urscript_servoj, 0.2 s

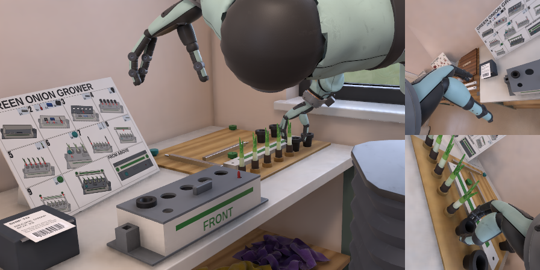R joints 52 106 -120 95 62 22 25, 251 -599 48, 0 0 -100, 100 0 0, 35, tips 13 14 105, 20 62 106, 5 61 106. L joints 71 48 -43 119 103 -131 118, 457 114 335, 0 0 -100, -100 0 0, 81, tips 13 10 103, 18 -89 104, 3 -90 105. Torso joints 358. Base. Camera 294 807 421, 16 -96 -25, -99 -16 -5
servoj([0.9105, 1.8466, -2.0985, 1.6594, 1.0860, 0.3877, 0.4387]) # right
rq_move(144) # right
set_thumb([0.013, 0.014, 0.105]) # right
set_index([0.020, 0.062, 0.106]) # right
set_middle([0.005, 0.061, 0.106]) # right
servoj([1.2442, 0.8351, -0.7521, 2.0767, 1.8012, -2.2850, 2.0678]) # left
rq_move(0) # left
set_thumb([0.013, 0.010, 0.103]) # left
set_index([0.018, -0.089, 0.104]) # left
set_middle([0.003, -0.090, 0.105]) # left
set_torso([0.358])
set_base([0.000, 0.000, 0.0000])

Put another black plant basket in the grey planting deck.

rq_move(196) # right
set_thumb([0.014, 0.028, 0.103]) # right
set_index([0.019, 0.058, 0.105]) # right
set_middle([0.005, 0.057, 0.105]) # right
set_base([0.000, 0.000, 0.0001])
